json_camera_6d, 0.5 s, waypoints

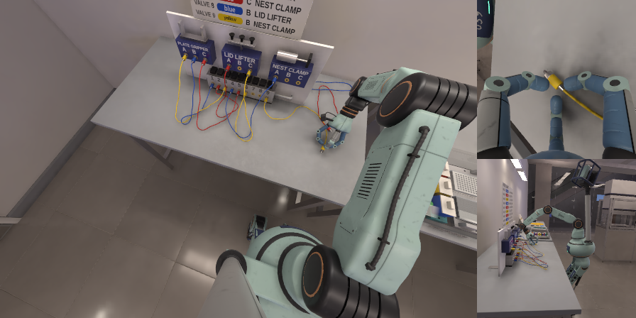R 389 -57 719, -31 79 53, 41 -39 83, 24, tips 0 -20 132, 17 10 133, -18 10 133. Base. Head 18 68. Camera 661, 0 -37 -93
{"arm": {"position": [0.389, -0.057, 0.719], "rotation": [-0.859, -0.470, 0.202, 0.408, -0.391, 0.825], "gripper": 0.024, "thumb": [0.000, -0.020, 0.132], "index": [0.017, 0.010, 0.133], "middle": [-0.018, 0.010, 0.133]}, "base": [0.000, 0.000, 0.000], "head": [0.319, 1.189]}

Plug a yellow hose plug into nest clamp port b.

{"arm": {"position": [0.388, -0.053, 0.727], "rotation": [-0.856, -0.477, 0.199, 0.408, -0.388, 0.826], "gripper": 0.018, "thumb": [0.000, -0.016, 0.132], "index": [0.013, 0.008, 0.132], "middle": [-0.014, 0.008, 0.133]}, "base": [0.000, 0.000, 0.000], "head": [0.316, 1.189]}
